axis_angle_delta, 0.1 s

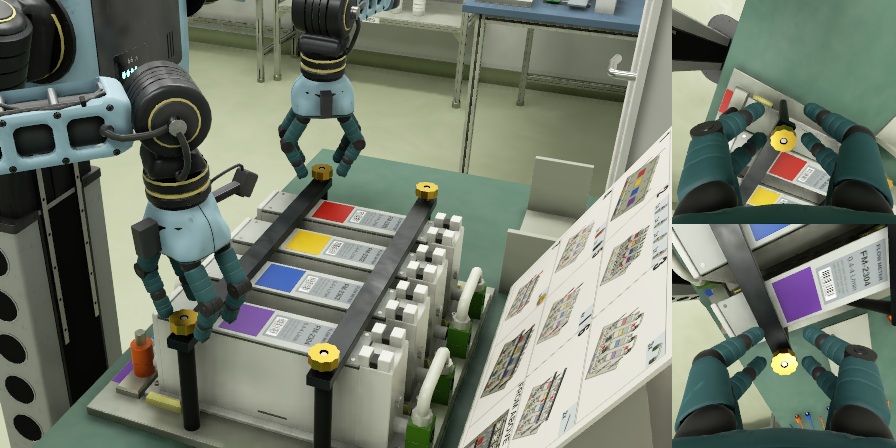R 357 -311 158, 3 7 -100, 93 -36 0, 39, tips 19 -28 131, 19 27 131, -19 28 131, -19 -28 131. L 345 69 158, -4 8 -100, 88 47 1, 39, tips 19 28 131, 19 -27 131, -19 -28 131, -19 28 131. Base. Camera 710 -896 636, -29 82 -49, 94 35 3

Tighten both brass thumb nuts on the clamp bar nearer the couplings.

right position: -1.1 0.1 0.0; rotation: 0.00 0.00 1.00 38.5; gripper: 3.9; thumb: 0.0 0.0 0.0; index: 0.0 0.0 0.0; middle: 0.0 0.0 0.0; ring: 0.0 0.0 0.0
left position: -0.7 -0.8 0.1; rotation: 0.00 0.00 1.00 38.5; thumb: 0.0 0.0 0.0; index: 0.0 0.0 0.0; middle: 0.0 0.0 0.0; ring: 0.0 0.0 0.0
base: 0.0 0.0 0.0
